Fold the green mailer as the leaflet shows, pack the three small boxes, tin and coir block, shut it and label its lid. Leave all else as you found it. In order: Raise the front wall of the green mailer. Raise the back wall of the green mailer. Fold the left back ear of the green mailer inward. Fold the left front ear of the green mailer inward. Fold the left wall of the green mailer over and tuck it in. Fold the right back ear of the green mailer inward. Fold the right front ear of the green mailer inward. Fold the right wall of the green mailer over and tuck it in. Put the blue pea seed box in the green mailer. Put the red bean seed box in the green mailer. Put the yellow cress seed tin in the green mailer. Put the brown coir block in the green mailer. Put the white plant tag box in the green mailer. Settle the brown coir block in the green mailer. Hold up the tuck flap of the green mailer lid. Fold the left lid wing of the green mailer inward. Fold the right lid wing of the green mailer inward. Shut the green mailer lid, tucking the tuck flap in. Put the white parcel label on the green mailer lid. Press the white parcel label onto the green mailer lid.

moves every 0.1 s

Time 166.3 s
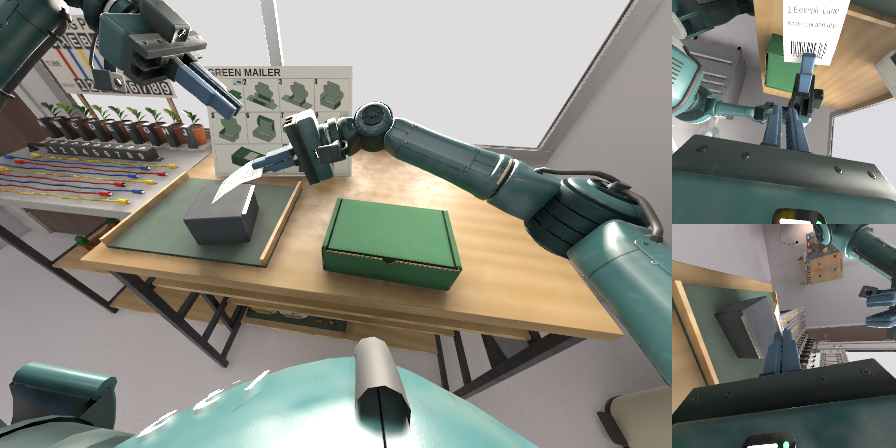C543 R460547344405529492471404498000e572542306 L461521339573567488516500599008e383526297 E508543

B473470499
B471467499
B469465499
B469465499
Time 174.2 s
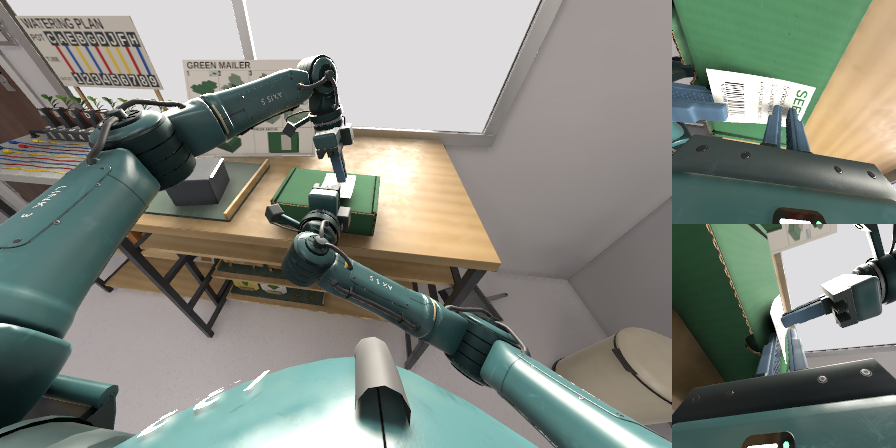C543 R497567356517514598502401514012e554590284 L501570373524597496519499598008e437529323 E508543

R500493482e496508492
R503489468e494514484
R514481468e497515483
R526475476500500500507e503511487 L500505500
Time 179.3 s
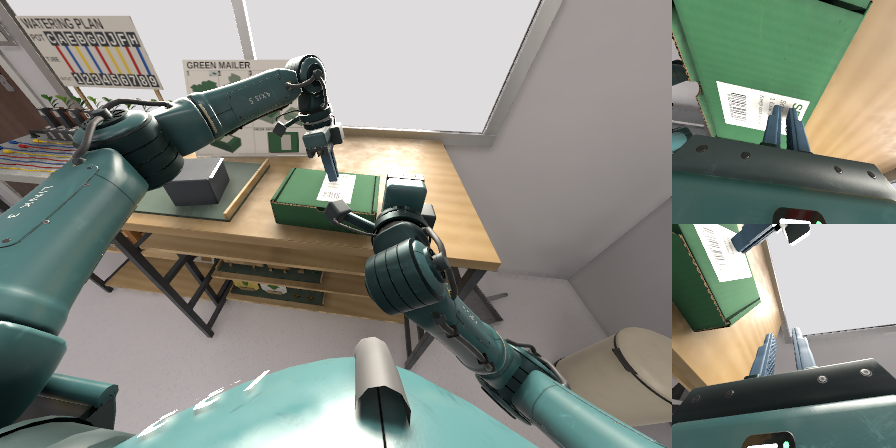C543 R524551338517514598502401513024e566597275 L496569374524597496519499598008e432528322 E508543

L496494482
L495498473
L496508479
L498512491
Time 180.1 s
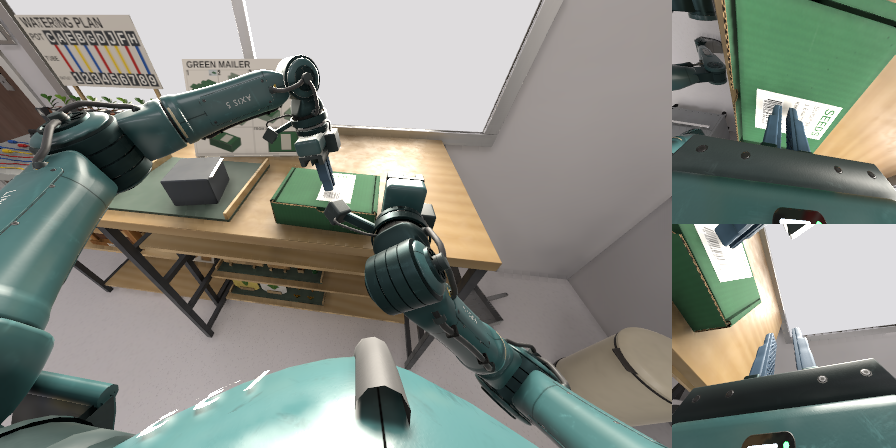C543 R524551338517514598502401514024e566597275 L494568361524597496518500598008e421528320 E508543

L496508480
L498512491
L500502498
L499489499499500500507
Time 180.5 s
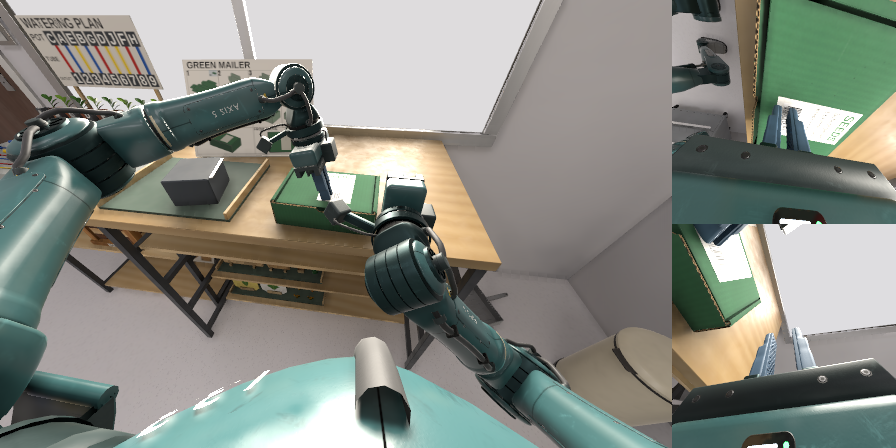C543 R524551338517514598502401514024e566597275 L492570356524597496518499598008e417530318 E508543

L495470502498500497500
L489456506498500494510
L476460512498500492500
L463469517498500491507
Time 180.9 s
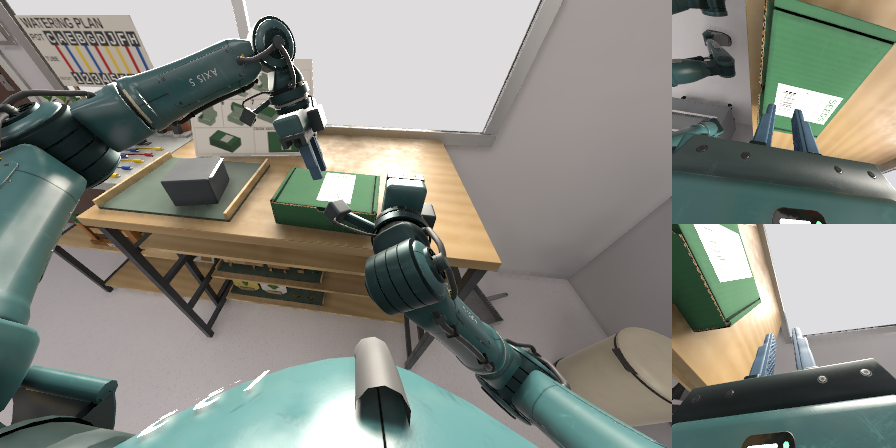C543 R524551338517514598502401514024e566597275 L487555358531595494518500598023e414525317 E508543

L455476520498500491500e477494489
L454479521499500492510e482495491
L455479521499500492500
L457481520498500492500
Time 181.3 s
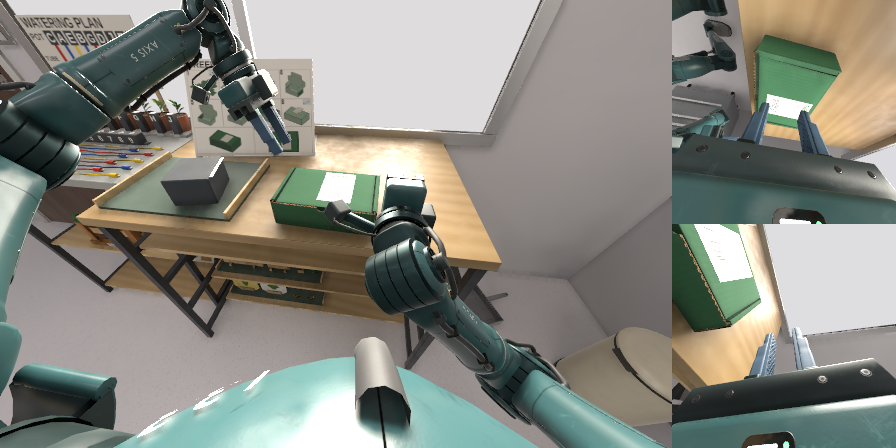C543 R524551338517514598502401514024e566597275 L467545367544590492518500598041e406523313 E508543

L466485516499500494500
L479491510500500497500
L491495505500500499500
hold
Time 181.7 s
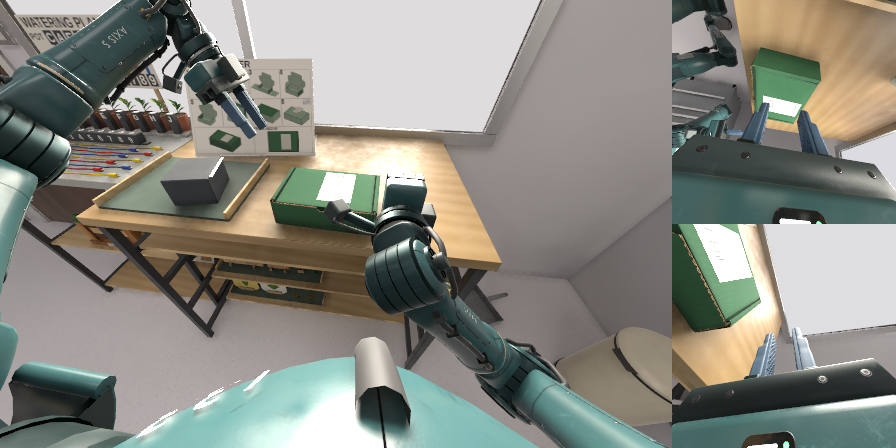C543 R524551338517514598502401514024e566597275 L457540371550586491519500598041e405522312 E508543

hold
L500501500
hold
hold
R500500499
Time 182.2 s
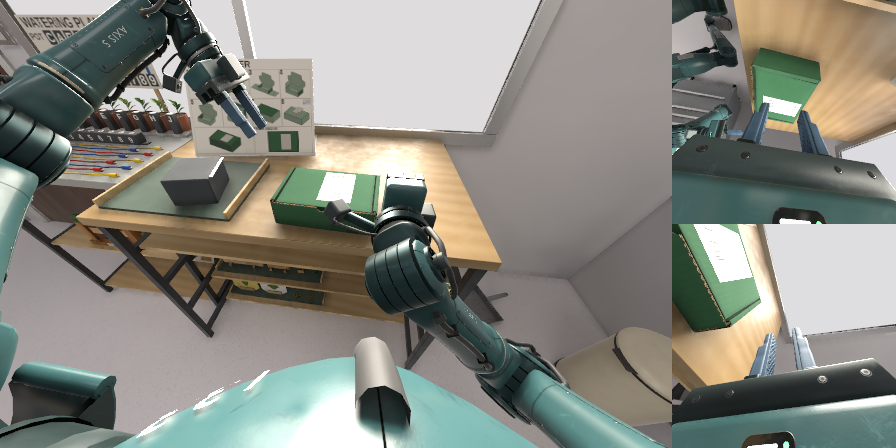C543 R524551338517514598502401514024e566597275 L457540372549587491519500598041e405522312 E508543

hold
hold
hold
hold
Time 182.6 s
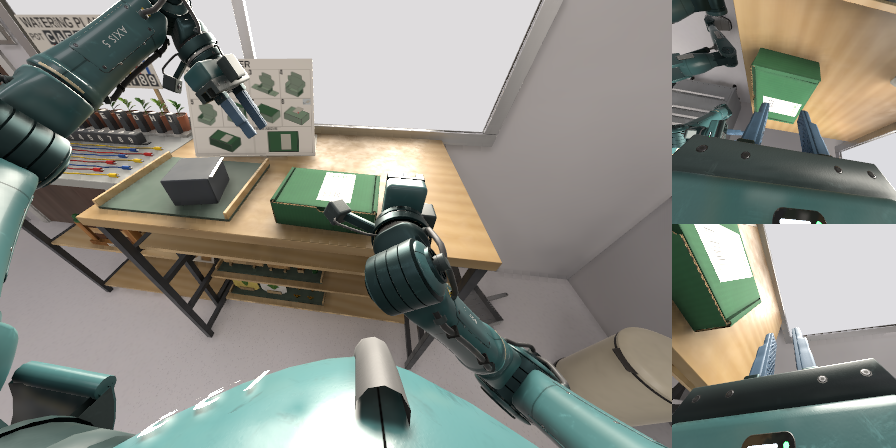C543 R524551338517514598502401514024e566597275 L457540372549587491519500598041e405522312 E508543

hold
hold
hold
hold
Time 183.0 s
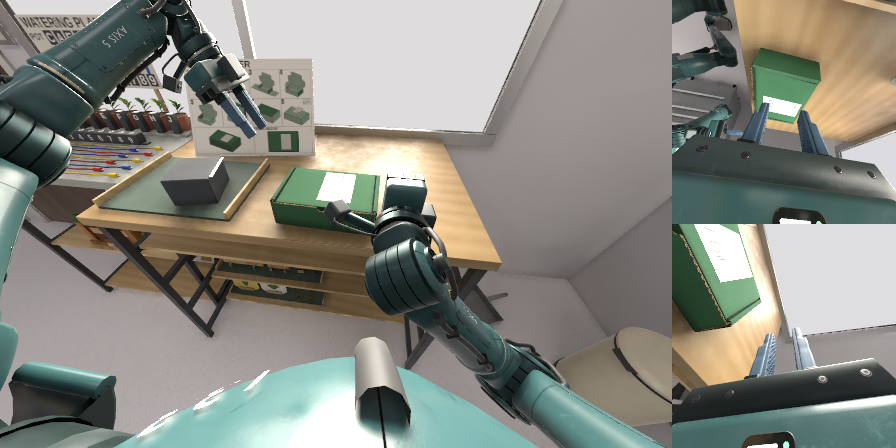C543 R524551338517514598502401514024e566597275 L457540372549587491519500598041e405522312 E508543

done
